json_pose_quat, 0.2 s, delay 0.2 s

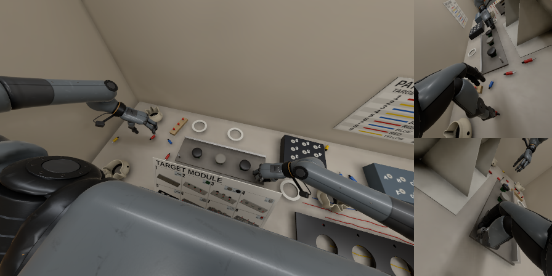R 377 -173 28, 1 1 -100, -3 100 1, 11, tips 17 33 123, 25 60 124, 6 61 124, -14 43 56. L 410 434 133, 0 0 -100, -36 93 0, 70, tips 17 -4 124, 27 -90 125, 6 -90 125, -13 -40 66. Base. Head 17 57. Camera 117 21 694, 52 16 -84, 29 -96 0
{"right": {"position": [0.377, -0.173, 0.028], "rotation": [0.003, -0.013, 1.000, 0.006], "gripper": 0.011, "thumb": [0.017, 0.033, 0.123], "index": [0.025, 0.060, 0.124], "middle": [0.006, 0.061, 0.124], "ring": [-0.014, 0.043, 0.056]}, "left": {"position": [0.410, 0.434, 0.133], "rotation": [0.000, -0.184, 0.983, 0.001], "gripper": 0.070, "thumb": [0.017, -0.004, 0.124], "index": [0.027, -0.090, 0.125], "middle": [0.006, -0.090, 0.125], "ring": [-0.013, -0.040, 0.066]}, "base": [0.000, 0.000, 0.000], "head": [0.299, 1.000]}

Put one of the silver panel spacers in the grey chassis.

{"right": {"position": [0.374, -0.171, 0.028], "rotation": [0.002, -0.014, 1.000, 0.005], "gripper": 0.000, "thumb": [0.019, 0.047, 0.118], "index": [0.024, 0.053, 0.122], "middle": [0.006, 0.054, 0.121], "ring": [-0.013, 0.043, 0.056]}, "left": {"position": [0.410, 0.433, 0.133], "ring": [-0.013, -0.040, 0.067]}}
